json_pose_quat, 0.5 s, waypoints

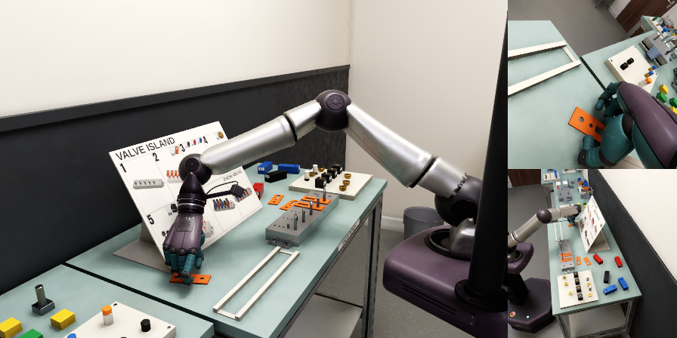R 372 505 8, 0 0 -100, -71 70 0, 27, tips 16 18 106, 16 76 107, 7 43 75, -10 40 66, -22 39 59. Base. Camera -300 829 472, 77 -57 -29, -60 -80 -3
{"arm": {"position": [0.372, 0.505, 0.008], "rotation": [0.000, -0.384, 0.923, 0.000], "gripper": 0.027, "thumb": [0.016, 0.018, 0.106], "index": [0.016, 0.076, 0.107], "middle": [0.007, 0.043, 0.075], "ring": [-0.010, 0.040, 0.066], "little": [-0.022, 0.039, 0.059]}, "base": [0.000, 0.000, 0.000]}

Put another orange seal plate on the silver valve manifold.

{"arm": {"position": [0.372, 0.505, -0.005], "gripper": 0.023, "thumb": [0.017, 0.022, 0.106], "index": [0.017, 0.072, 0.108], "ring": [-0.010, 0.040, 0.067], "little": [-0.021, 0.039, 0.059]}}
